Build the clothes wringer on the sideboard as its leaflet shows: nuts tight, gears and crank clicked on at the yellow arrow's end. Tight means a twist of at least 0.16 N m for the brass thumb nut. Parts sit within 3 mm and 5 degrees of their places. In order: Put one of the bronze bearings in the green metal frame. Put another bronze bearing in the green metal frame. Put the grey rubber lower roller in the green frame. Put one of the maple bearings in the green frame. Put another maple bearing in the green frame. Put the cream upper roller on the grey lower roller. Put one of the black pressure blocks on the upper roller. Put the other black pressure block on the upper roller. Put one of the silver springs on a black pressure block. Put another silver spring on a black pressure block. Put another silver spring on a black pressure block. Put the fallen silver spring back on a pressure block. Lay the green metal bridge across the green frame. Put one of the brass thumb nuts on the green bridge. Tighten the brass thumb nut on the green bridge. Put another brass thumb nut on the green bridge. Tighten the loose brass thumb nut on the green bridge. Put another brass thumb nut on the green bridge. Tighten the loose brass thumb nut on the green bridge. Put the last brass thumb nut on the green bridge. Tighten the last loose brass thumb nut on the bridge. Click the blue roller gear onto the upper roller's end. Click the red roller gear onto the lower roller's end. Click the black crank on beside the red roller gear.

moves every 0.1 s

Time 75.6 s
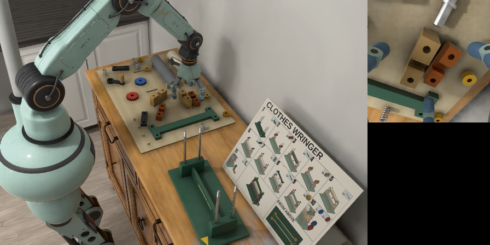C542 R507752574500600500593500537108t500438647i554531647m446531647e455630538

R500517498
R500515500
R500511500t500507500i496498500m504498500
Rt500513500i491495500m509495500
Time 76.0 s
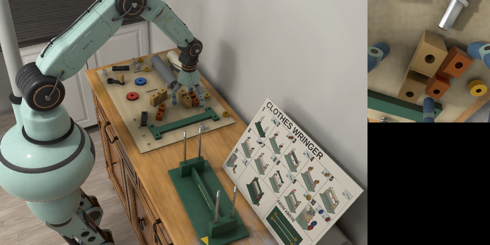C542 R507758573500600500593500537107t500439647i553531647m447531647e457633539

R500501500i491495500m509495500
Ri491494500m509494500
Rt500503500i502501500m510494500
Rt500502500m501499500
